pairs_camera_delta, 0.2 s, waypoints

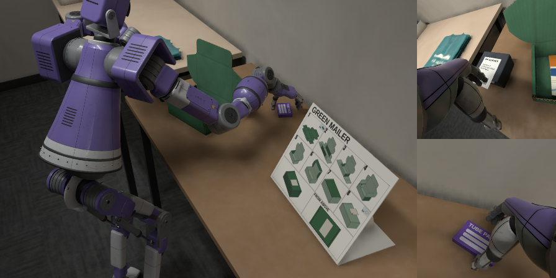R 323 -141 1924, 7 66 75, 99 -15 5, 86, tips 15 -3 124, 21 98 125, 4 98 125, -12 98 121. L -256 -261 1949, 3 89 45, -23 45 -86, 84, tips 15 3 125, 21 -96 126, 4 -96 126, -12 -97 122. Base. Camera 1818, -7 -82 -57

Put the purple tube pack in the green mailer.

R: position x=+0 y=+12 z=+9 rotation rx=+0.3 ry=+0.0 rz=-0.4 grip=-1 thumb thumb_x=+0 thumb_y=+0 thumb_z=+0 index index_x=+0 index_y=-1 index_z=+1 middle middle_x=+0 middle_y=-1 middle_z=+0 ring ring_x=+0 ring_y=+0 ring_z=+0 | L: position x=+0 y=+0 z=+0 thumb thumb_x=+0 thumb_y=+0 thumb_z=+0 index index_x=+0 index_y=+0 index_z=+0 middle middle_x=+0 middle_y=+0 middle_z=+0 ring ring_x=+0 ring_y=+0 ring_z=+0 | base forward=+0 left=+0 turn_left=+0.0
